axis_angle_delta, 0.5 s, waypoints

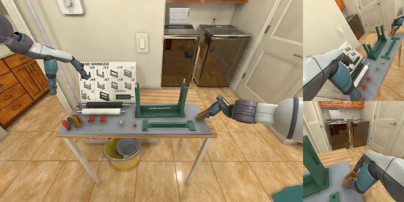R 722 -375 84, 35 40 -85, 75 -66 0, 12, tips 21 35 152, 23 80 154, 9 56 78. L 698 299 331, 0 0 -100, -84 54 0, 119, tips 21 14 152, 30 -130 154, 6 -130 154. Base. Head -4 38. Camera 222 -7 588, 78 -6 -62, -8 -100 0

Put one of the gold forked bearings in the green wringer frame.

right position: -0.9 0.7 3.5; rotation: -0.73 0.58 0.37 21.8; gripper: 0.0; thumb: 0.4 2.6 -0.8; index: 0.4 -2.7 -0.9; middle: 0.0 0.0 0.0
left position: -0.1 0.0 0.0; rotation: -0.64 -0.77 0.03 0.1; thumb: 0.0 0.0 0.0; index: 0.0 0.0 0.0; middle: 0.0 0.0 0.0
base: 0.0 0.0 0.0
